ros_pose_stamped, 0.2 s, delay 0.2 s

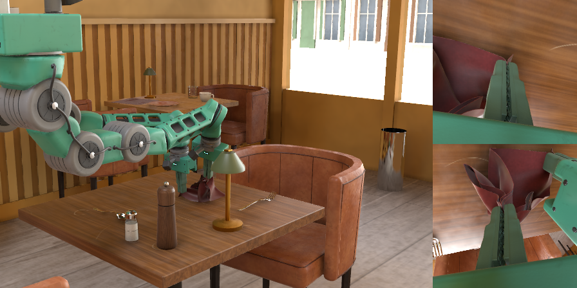R 686 -91 828, 20 27 -94, -31 93 20, 3. L 651 -3 762, 8 0 -100, 0 100 0, 1. Base. Camera -609 -1350 1351, 71 67 -22, 69 -73 0
right_pose: {position: {x: 0.6864, y: -0.0907, z: 0.8279}, orientation: {x: -0.145, y: 0.975, z: 0.121, w: 0.120}}
right_gripper: {position: 0.0027}
left_pose: {position: {x: 0.6515, y: -0.0034, z: 0.7621}, orientation: {x: -0.001, y: 0.999, z: 0.000, w: 0.039}}
left_gripper: {position: 0.0015}
base: {forward: 0.0000, left: 0.0000, turn_left: 0.000}

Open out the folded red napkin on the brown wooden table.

right_pose: {position: {x: 0.6864, y: -0.0907, z: 0.8359}, orientation: {x: -0.145, y: 0.975, z: 0.121, w: 0.119}}
right_gripper: {position: 0.0000}
left_pose: {position: {x: 0.6533, y: -0.0020, z: 0.7734}, orientation: {x: -0.001, y: 0.999, z: 0.000, w: 0.039}}
left_gripper: {position: 0.0000}
